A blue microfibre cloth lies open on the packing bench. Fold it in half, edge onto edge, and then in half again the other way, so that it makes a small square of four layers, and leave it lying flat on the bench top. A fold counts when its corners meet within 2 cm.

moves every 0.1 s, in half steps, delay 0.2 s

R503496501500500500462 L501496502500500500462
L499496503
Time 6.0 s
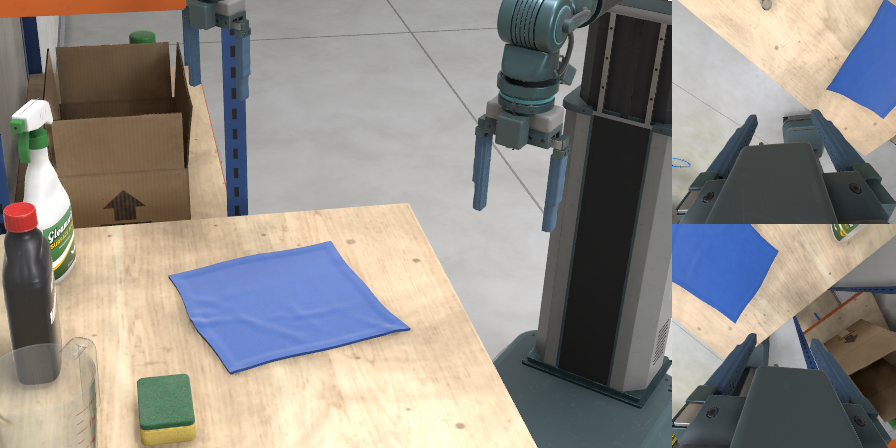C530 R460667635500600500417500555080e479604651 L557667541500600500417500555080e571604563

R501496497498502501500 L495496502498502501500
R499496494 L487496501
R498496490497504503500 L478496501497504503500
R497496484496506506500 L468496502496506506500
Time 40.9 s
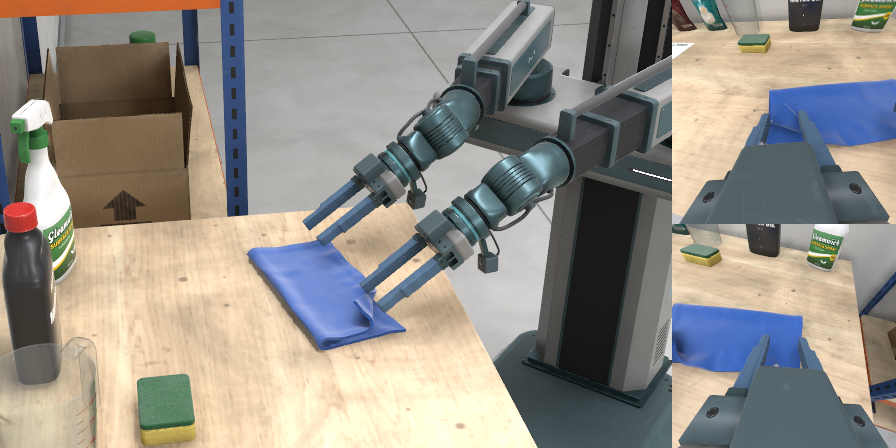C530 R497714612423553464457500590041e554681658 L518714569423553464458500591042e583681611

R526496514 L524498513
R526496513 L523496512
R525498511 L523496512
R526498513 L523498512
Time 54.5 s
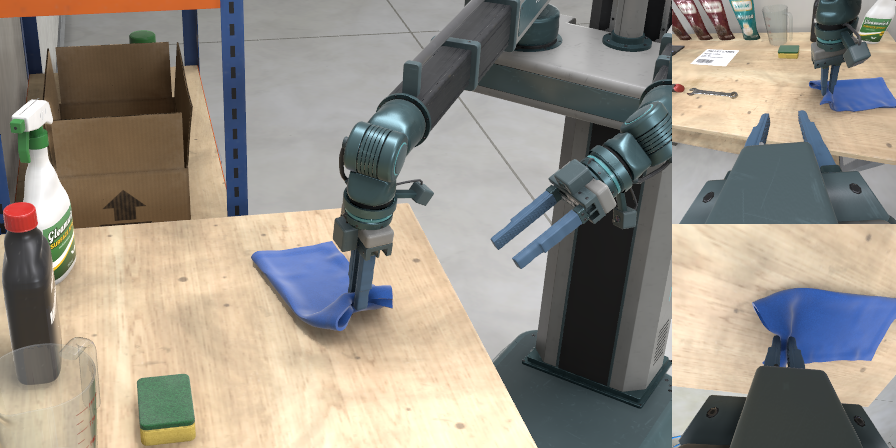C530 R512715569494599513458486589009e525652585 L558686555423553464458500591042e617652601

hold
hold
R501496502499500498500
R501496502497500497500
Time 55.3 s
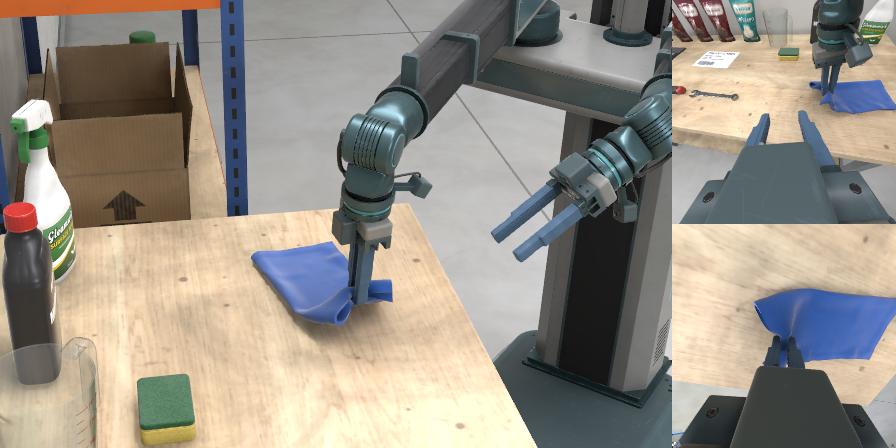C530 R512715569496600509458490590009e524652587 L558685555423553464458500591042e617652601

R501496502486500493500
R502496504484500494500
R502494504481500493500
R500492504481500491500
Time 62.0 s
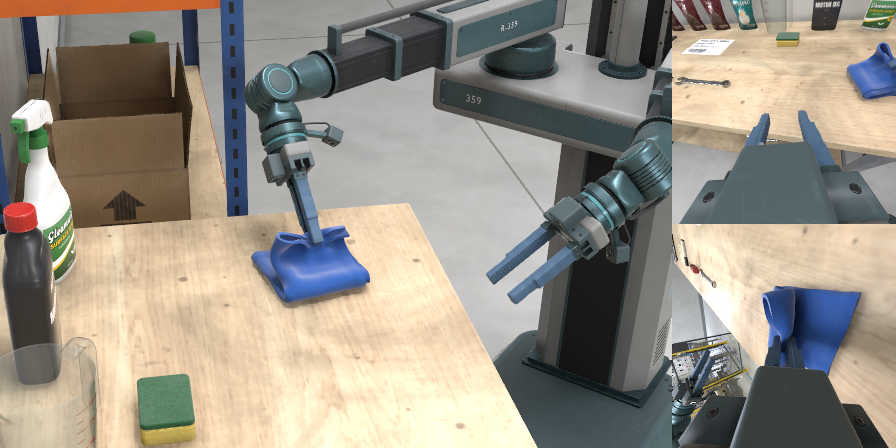C530 R497713602530571436470571564008e497668659 L558701555423553464458500591042e617668601

R499496507
R500496504
R500496504
hold
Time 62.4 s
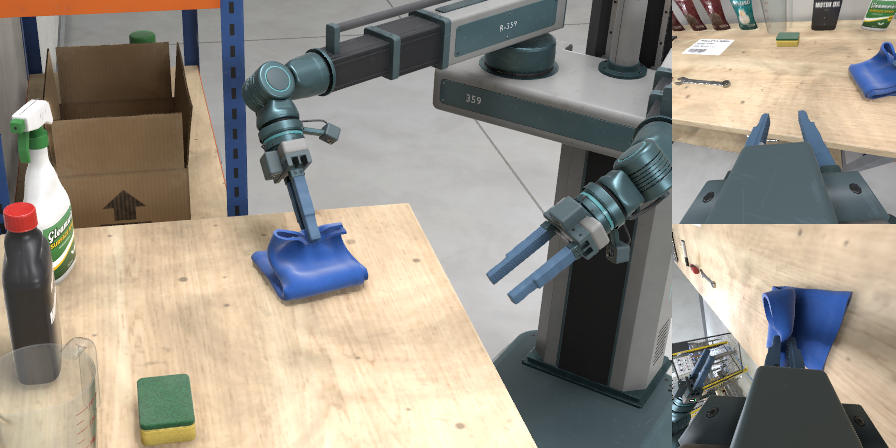C530 R496712603530571436470571564008e496668660 L558701555423553464458500591042e617668601

hold
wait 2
R503500501 L503500501
R503508501e499512498 L503510501e500512500
R501514502e497518499 L501516502e500518500
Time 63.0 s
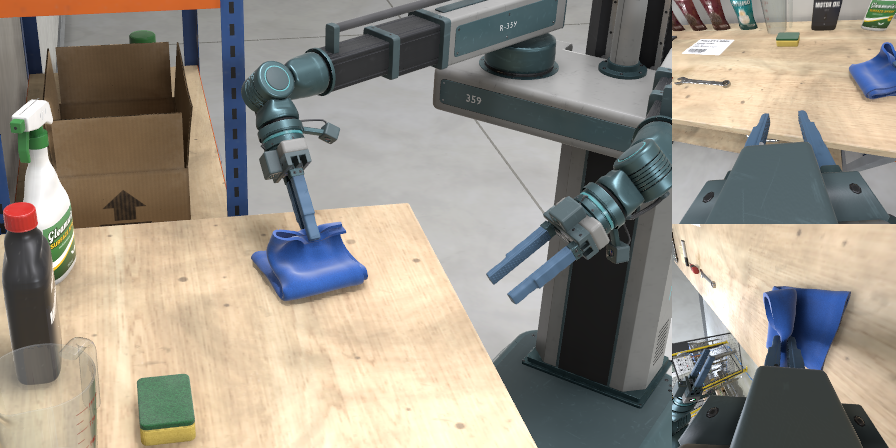C530 R496713603530571436470571564008e496668660 L558701555423553464458500591042e617668601

R501512502 L501512502
hold
hold
hold
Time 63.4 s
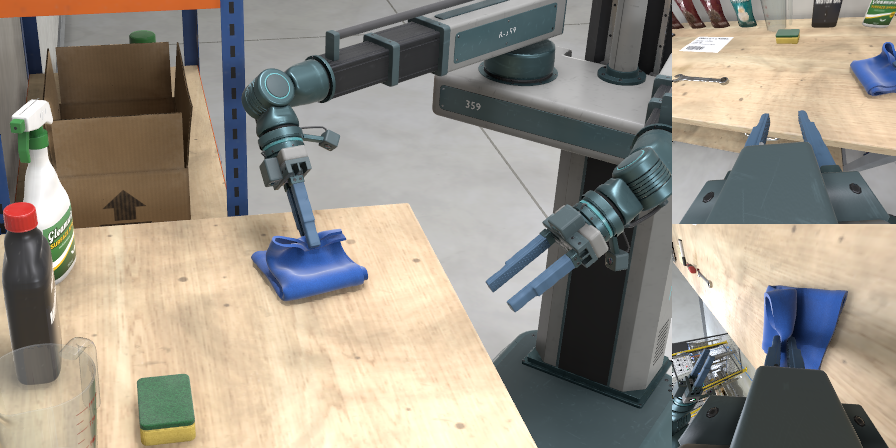C530 R496716604530571436470571564008e496671660 L558704555423553464458500591042e617671601

hold
R500496500500500500515
R500496500500500500508
R501496502
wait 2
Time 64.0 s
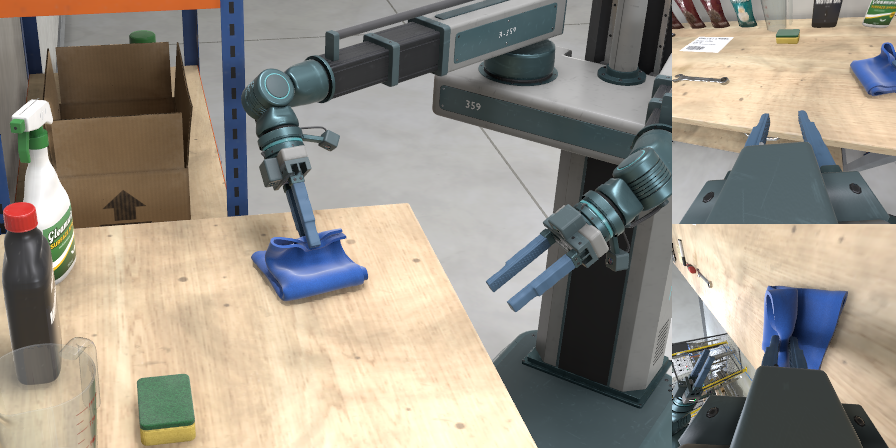C530 R496716603530571436470571564023e496671660 L558704555423553464458500591042e617671601

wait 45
R501496502500500500508
hold
hold
hold
hold
hold
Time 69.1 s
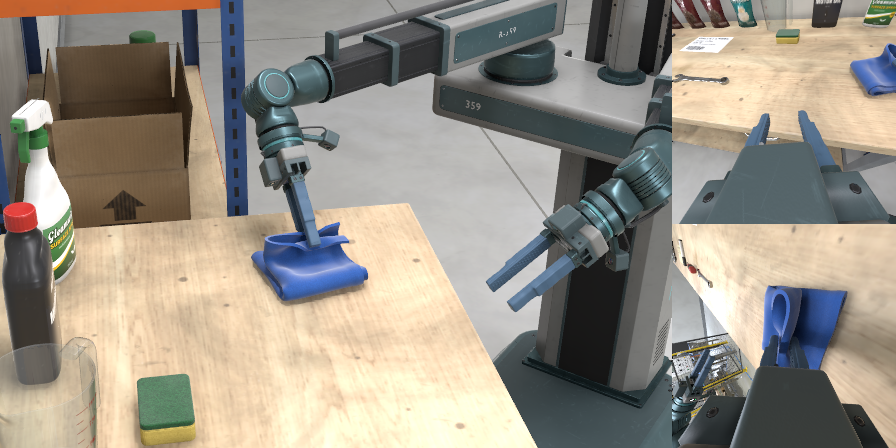C530 R496715603530571436470571564017e496671660 L558704555423553464458500591042e617671601

R503496501500500500508
hold
R501496502500500500508
hold
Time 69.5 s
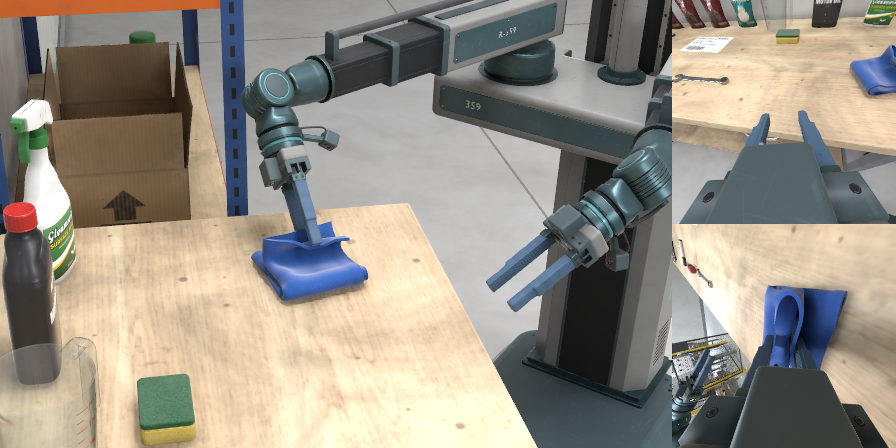C530 R496715603530571436470571564032e496671660 L558704555423553464458500591042e617671601

hold
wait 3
R500498504
R497498508
R496496511
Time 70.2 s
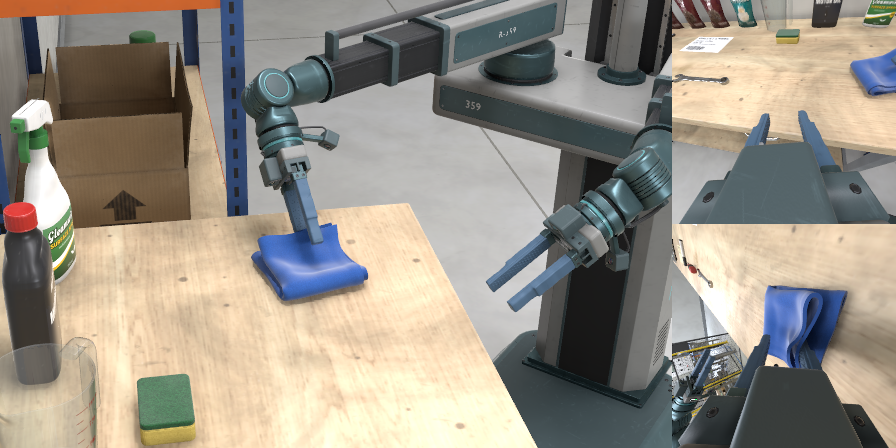C530 R496715604530571436470571564040e496671661 L558704555423553464458500591042e617671601

R497496512
R496496515
R495496518
R493498519
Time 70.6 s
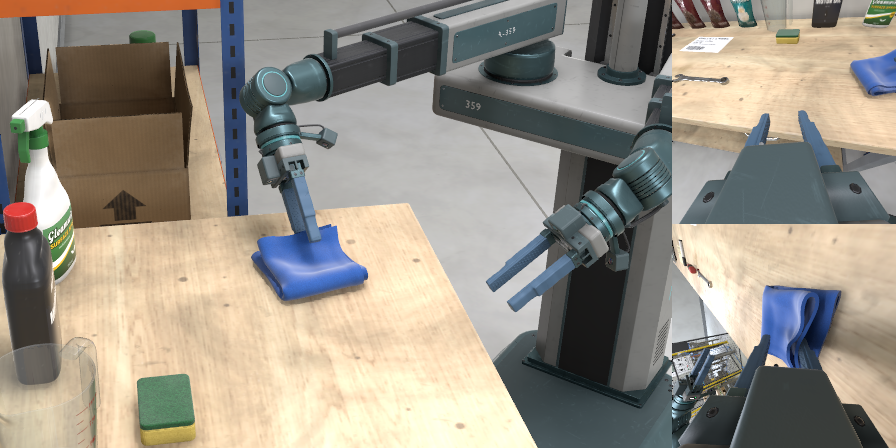C530 R495715606530571436470571564040e495671663 L558704555423553464458500591042e617671601

R492498521
R490496522
R491496524
R493498523
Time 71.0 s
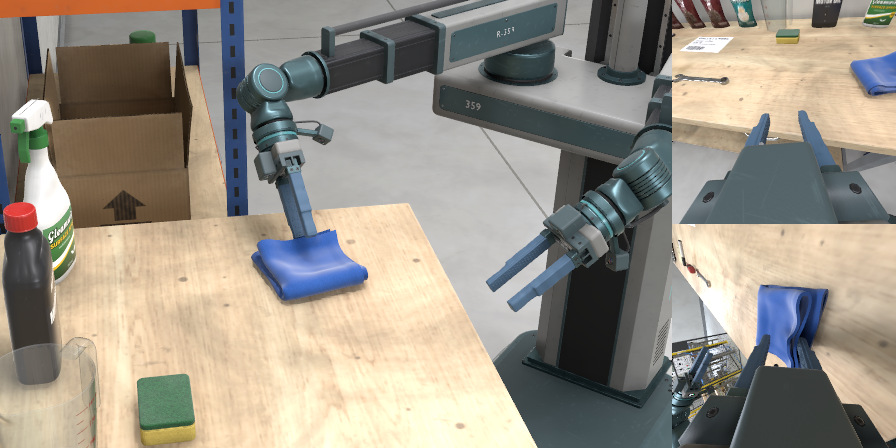C530 R493715610530571436470571564040e493671666 L558704555423553464458500591042e617671601

R494498520
R491498519
R493496519
R495496518
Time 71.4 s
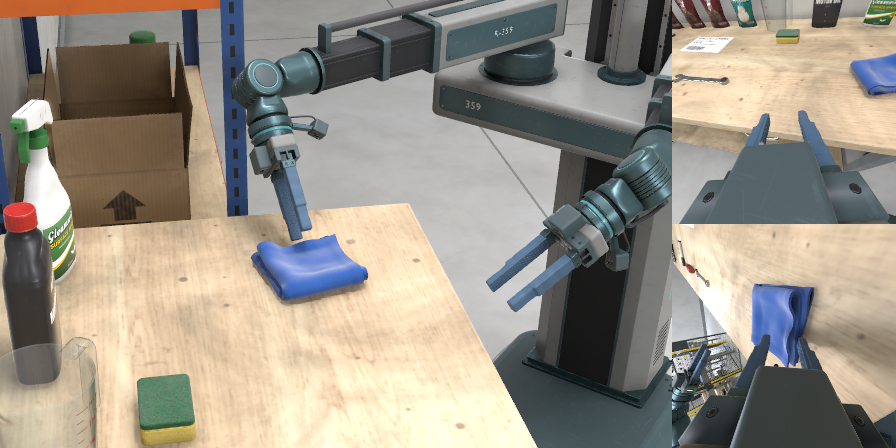C530 R490715615530571436470571564040e492671670 L558704555423553464458500591042e617671601

R495498513
R496498511
hold
R500496504
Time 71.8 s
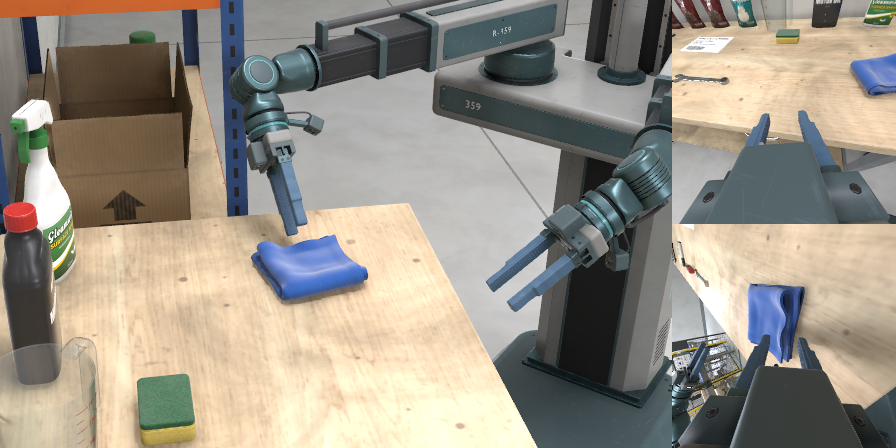C530 R489715618530571436470571564040e491671672 L558704555423553464458500591042e617671601

hold
hold
hold
hold
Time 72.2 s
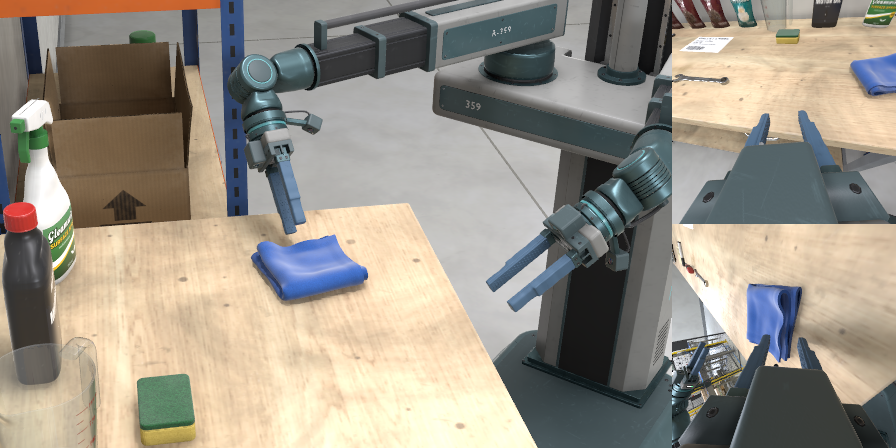C530 R489716618530571436470571564040e491671673 L558704555423553464458500591042e617671601

hold
R501498502
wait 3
R501490502e500492500 L501490502e499492498
R501478502e500480500 L501478502e499480498
R503464501e500468500 L501464502e500468500
R503452501e499460503 L501452502e500460500
R501442502e497456503 L501442502e503456501
R501440502e498456505 L503440501e503456501
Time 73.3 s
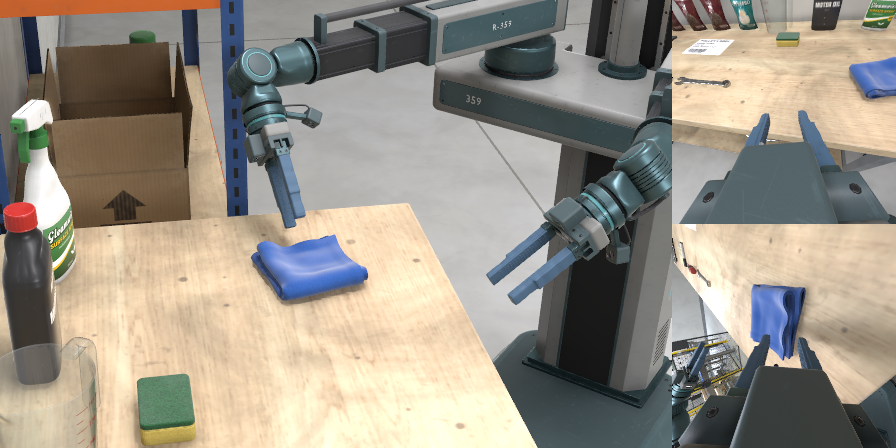C530 R489710618530571436470571564040e491665673 L558699555423553464458500591042e617665601

R503446501e498456501 L503446501e502456499
R503448501e500458500 L501450502e500458500
R500446500e498458501 L501448502e500458500
R501446502e498458501 L501446502e500458500
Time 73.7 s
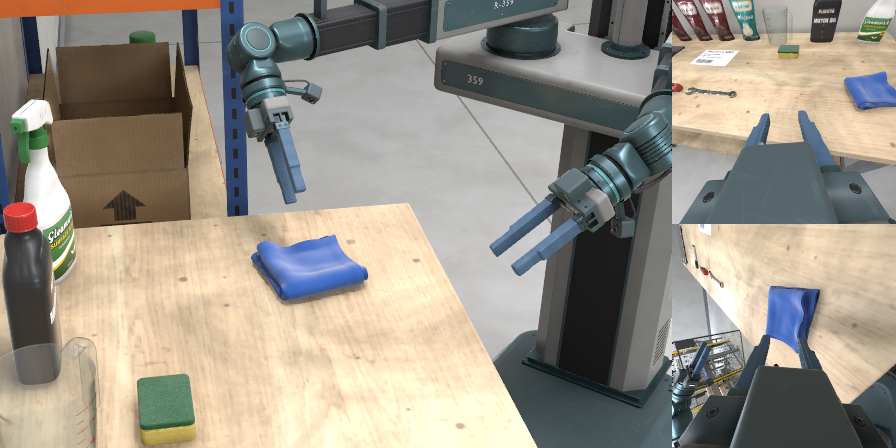C530 R489700618531570435470572563040e491655673 L558688555422551463458500591042e617655601

R501448502e500458500 L503448501e500458500
R501448502e500458500 L503450501e500458500
R503448501e500458500 L501450502e500458500
R503452501e502458499 L501452502e497458499
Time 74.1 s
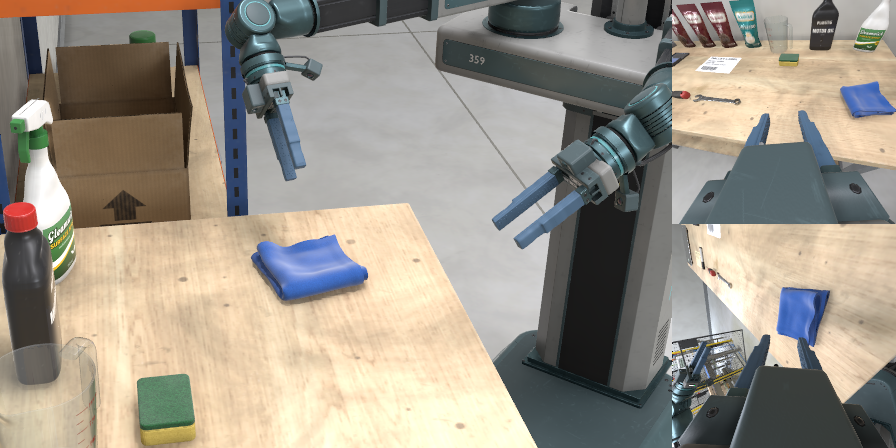C530 R489690618531569435471572563040e490645673 L558678555422551463458500591042e617645601

R501460502e502458495 L501460502e497458497
R501472502 L501474502
hold
hold
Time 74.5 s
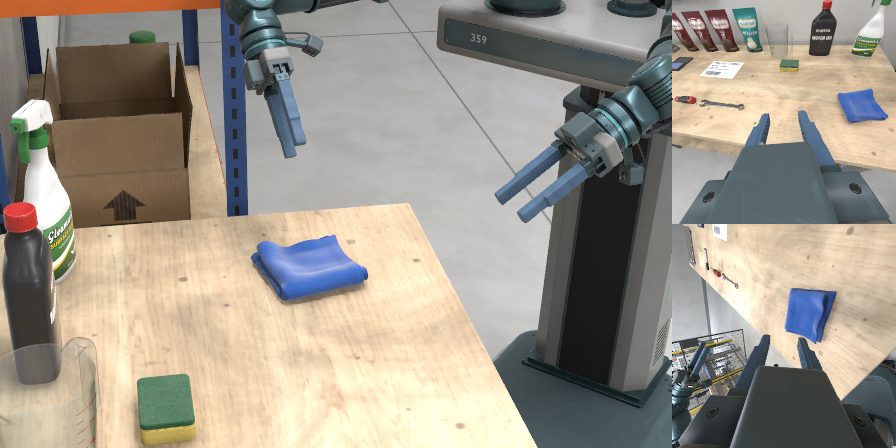C530 R489680618530571436470571564040e491636673 L558669555423553464458500591042e617636601

hold
hold
R505496502500500500540 L503496503500500500538
R508496503 L505496502
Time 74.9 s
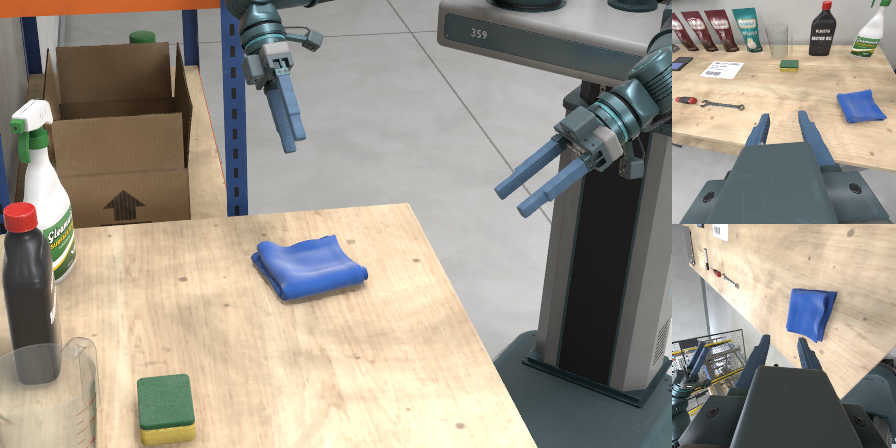C530 R489680618530571436470571564040e491636673 L558669555423553464458500591042e617636601

R515496504 L508496503
R521498508 L510498507
R526496508 L510498508
R529496506 L512496508
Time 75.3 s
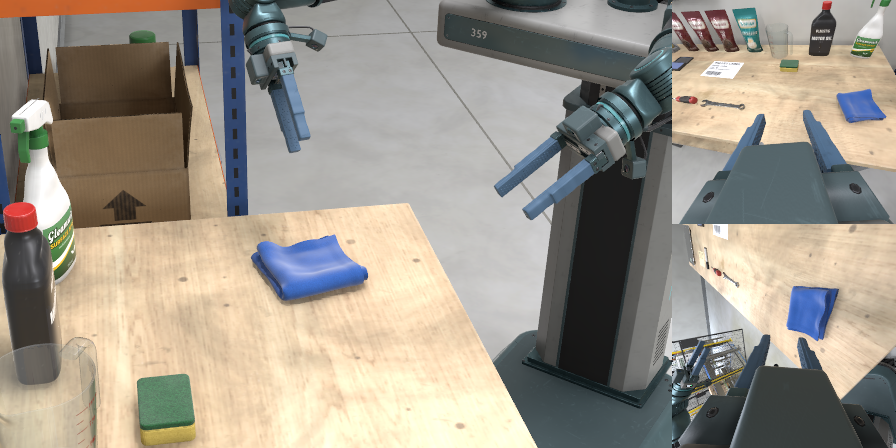C530 R492681619530571436470571564050e493636674 L559669556423553464458500591070e618636602

R531498506 L513496505
R534498507 L514496507
R532496507 L514496507
R530496508 L515496509
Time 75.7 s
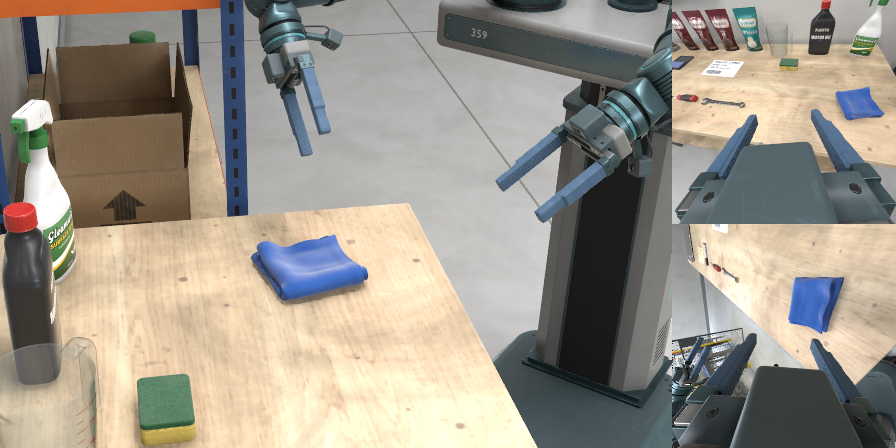C530 R498681620530571436470571564080e499636675 L562669557423553464458500591080e620636603

R525496506 L514498507
R520498506 L511498506
R513498505 L506496504
R509496505 L504496505
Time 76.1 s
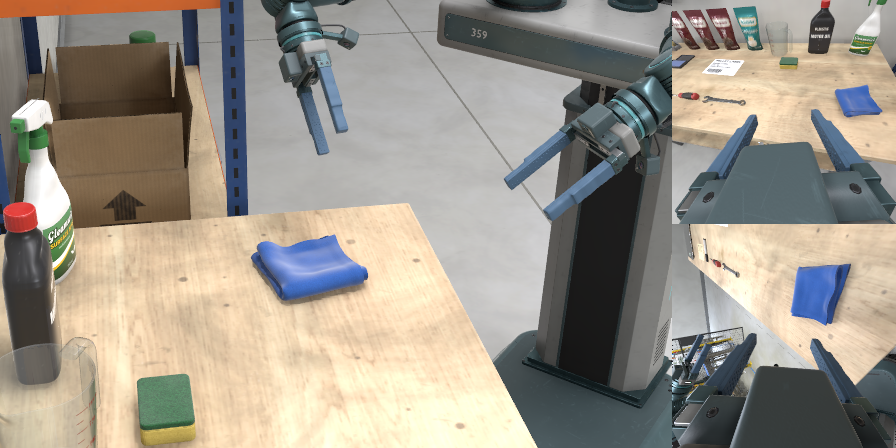C530 R503680621530571436470571564080e504636677 L564669558423553464458500591080e622636604

R506496504 L503498503
hold
hold
hold
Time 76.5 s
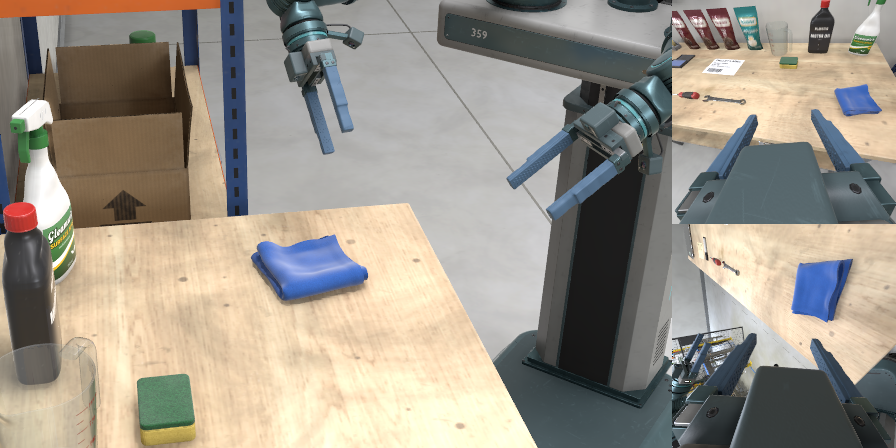C530 R504680622530571436470571564080e506636677 L565669558423553464458500591080e623636604

hold
hold
hold
hold
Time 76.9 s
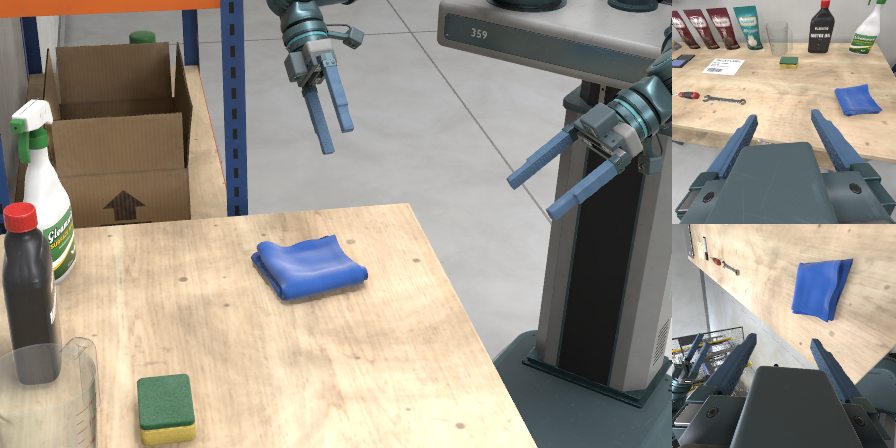C530 R504680622530571436470571564080e505636677 L565669558423553464458500591080e623636604

hold
hold
hold
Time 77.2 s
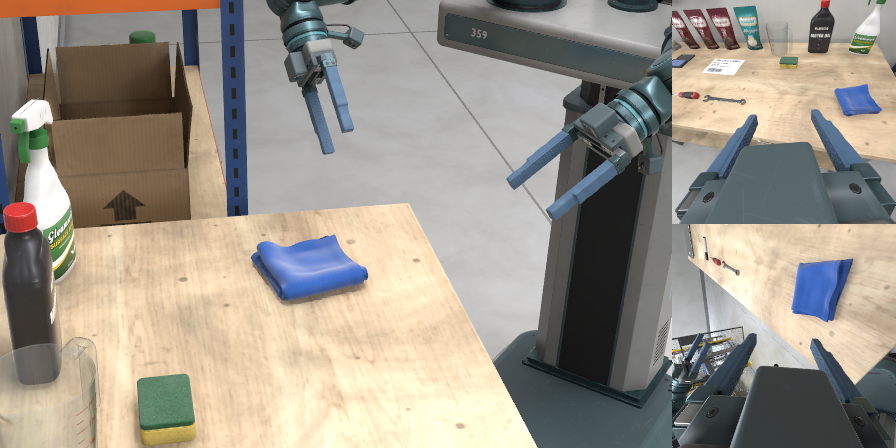C530 R504680622530571436470571564080e505636677 L565669558423553464458500591080e623636604

hold
hold
hold
hold
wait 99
done
